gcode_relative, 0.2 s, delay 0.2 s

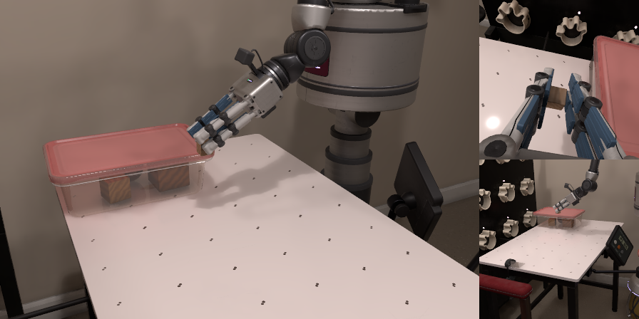R 593 294 945, 83 -2 -56, -3 -100 0, 24. Camera 911 1078 1261, -41 -82 -40, -90 44 0

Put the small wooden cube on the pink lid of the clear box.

G91 G1 X20.3 Y-41.9 Z-1.7 A0.3 B0.3 C-3.6 S13.9
